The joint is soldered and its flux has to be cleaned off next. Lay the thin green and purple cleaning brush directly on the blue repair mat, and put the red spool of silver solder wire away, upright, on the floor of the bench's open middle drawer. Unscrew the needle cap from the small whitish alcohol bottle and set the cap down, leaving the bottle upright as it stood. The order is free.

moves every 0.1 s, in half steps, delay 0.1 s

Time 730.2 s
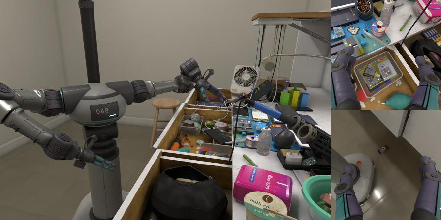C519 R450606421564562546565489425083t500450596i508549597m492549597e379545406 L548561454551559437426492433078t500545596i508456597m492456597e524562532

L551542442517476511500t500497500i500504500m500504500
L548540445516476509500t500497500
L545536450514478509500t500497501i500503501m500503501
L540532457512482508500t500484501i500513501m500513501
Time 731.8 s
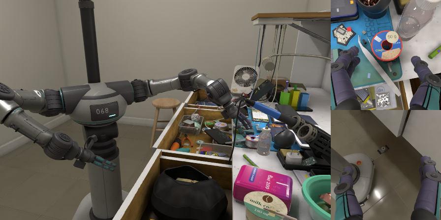C519 R450606420564562546565490425083t500450596i508549597m492549597e379545406 L571583431556577469452500413068t500540596i508461597m492461597e527551497

L524530487
L518522490
L509512494
hold
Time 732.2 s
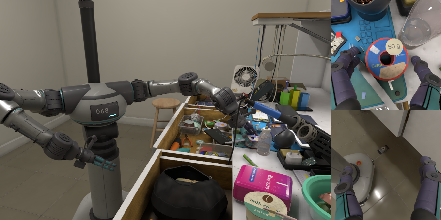C519 R450606421564562546565490425083t500450596i508549597m492549597e379545406 L576589428556576469451500413068t500540596i508461597m492461597e526554491

L500500500
hold
Lt500498500i500501500m500502500
Lt500495500i500505500m500505500
Lt500492500i500508500m500509500
Lt500490500i500511500m500511500
Lt500492500i500511500m500512500
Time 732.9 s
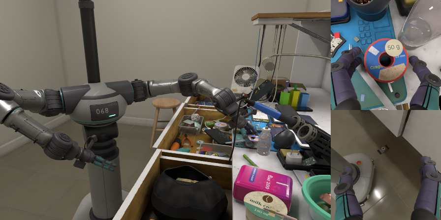C519 R450606421564562546565490425083t500450596i508549597m492549597e379545406 L576589428556576469451500413059t500535596i508465597m492465597e526554491

Lt500494500i500512500m500511500
Lt500504500i500501500m500501500
Lt500497500i500502500m500504500
Lt500490499i500505499m500507499
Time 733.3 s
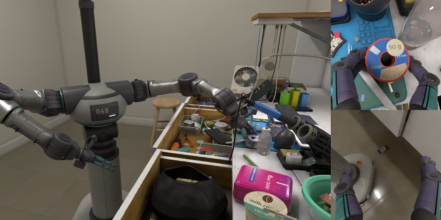C519 R450606421564562546565490425083t500450596i508549597m492549597e379545406 L576589428556576469451500413047t500532597i508474597m492473597e526554491

Lt500488499i500509499m500510499
Lt500487498i500513497m500515497
Lt500486498i500514498
Lt500485498
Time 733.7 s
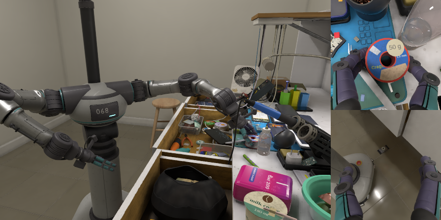C519 R450606421564562546565490425083t500450596i508549597m492549597e379545406 L576589428556576469451500413045t500530596i508475597m492474597e526554491

Li500511498m500513498
hold
L498494502
L491470506500502500500
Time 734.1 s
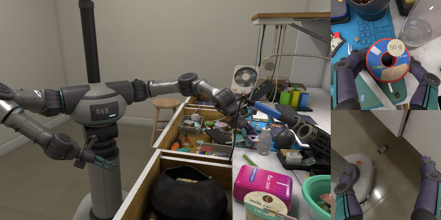C519 R450606420564562546565490425083t500450596i508549597m492549597e379545406 L576589428556576469451500413045t500531596i508476597m492474597e526554491

L482448512500506500500
L462462534500516500500
L446486556500528502500
L438502566500536502500
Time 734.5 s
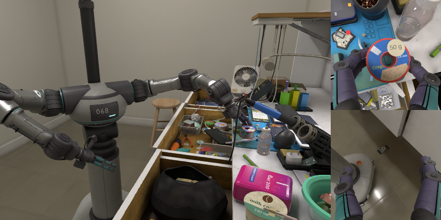C519 R450606420564562546565490425083t500450596i508549597m492549597e379545406 L570582433553576464444500417045t500531596i508476597m492474597e527551498

L437508568500538500500
L438510568500536500500
L438512568500536502500
L437516568500538502500
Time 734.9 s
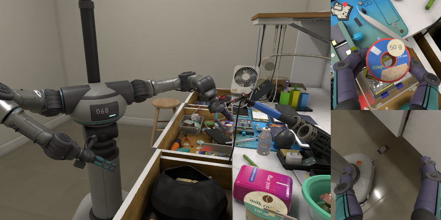C519 R450606421564562546565490425083t500450596i508549597m492549597e379545406 L556583448542577451424500435045t500531596i508476597m492474597e528557520

L437520570500538500500
L437530570500534500500
L437544568500530502500e450562574
L440556564500526502500
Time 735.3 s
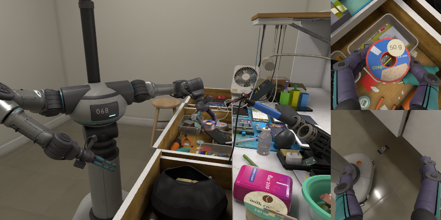C519 R450606421564562546565490425083t500450596i508549597m492549597e379545406 L542589463527577442409500458044t500531596i508476597m492474597e521570538

L445564558500522500500
L451568549500516500500
L459568541500512502500
L475566526500508500500
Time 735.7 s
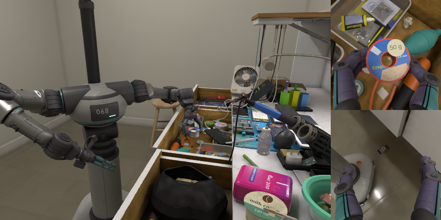C519 R450606421564562546565490425083t500450596i508549597m492549597e379545406 L531603475518577438404500472044t500531596i508476597m492474597e507582552

L488562513500504500500
L496550503
L498538500
L500520500
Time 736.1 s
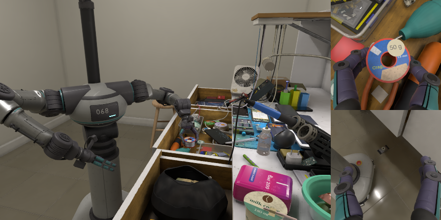C519 R450606421564562546565490425083t500450596i508549597m492549597e379545406 L528616477516577438403500474044t500531596i508476597m492474597e501585556

L500506502
hold
hold
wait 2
L500502500
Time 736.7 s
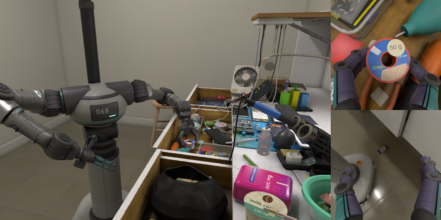C519 R450606421564562546565490425083t500450596i508549597m492549597e379545406 L528617478516577438403500474044t500531596i508476597m492474597e500585556

L500506500
L500508500
L500508500
L500508500
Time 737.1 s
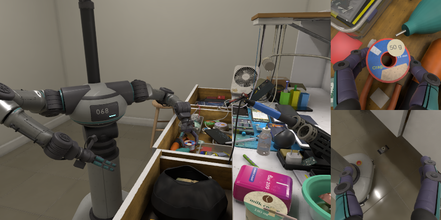C519 R450606421564562546565490425083t500450596i508549597m492549597e379545406 L528619478516577438403500474044t500531596i508476597m492474597e500585556

L500510500
L500510500
L500510500
L500506500
